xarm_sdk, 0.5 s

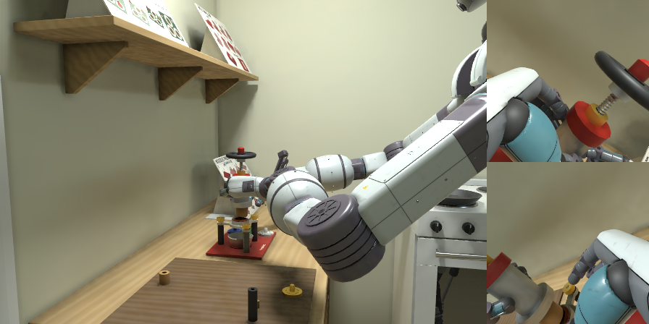R 787 -202 149, -13 94 -31, 99 14 0, 44, tips 22 14 153, 21 102 155, 9 54 92. L 776 -126 206, 41 -85 -34, -90 -44 -1, 41, tips 21 -25 153, 30 -86 154, 6 -87 155. Base. Camera 282 1089 457, 37 -92 -12, -93 -37 -1
right.set_servo_cartesian([787.3, -202.0, 148.5, -179.9, -72.0, 97.9])
right.set_gripper_position(312)
right.move_thumb(21.6, 14.1, 153.4)
right.move_index(21.4, 102.0, 154.7)
right.move_middle(8.7, 54.3, 92.2)
left.set_servo_cartesian([776.5, -126.3, 205.8, -178.8, -70.2, -65.2])
left.set_gripper_position(296)
left.move_thumb(21.5, -24.8, 153.0)
left.move_index(29.7, -86.4, 154.4)
left.move_middle(6.3, -86.9, 154.6)
base.move(0.0, 0.0, 0.0)

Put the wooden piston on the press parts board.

right.set_servo_cartesian([784.7, -188.7, 145.8, -180.0, -72.0, 97.9])
right.set_gripper_position(328)
right.move_thumb(21.7, 13.3, 153.4)
right.move_index(21.5, 103.7, 154.7)
right.move_middle(8.9, 54.3, 92.5)
left.set_servo_cartesian([775.7, -125.9, 207.8, -178.8, -70.3, -65.2])
left.set_gripper_position(189)
left.move_thumb(28.8, -69.7, 137.1)
left.move_index(29.2, -56.8, 144.5)
left.move_middle(6.5, -71.1, 148.7)
base.move(-0.1, -0.1, 0.0)
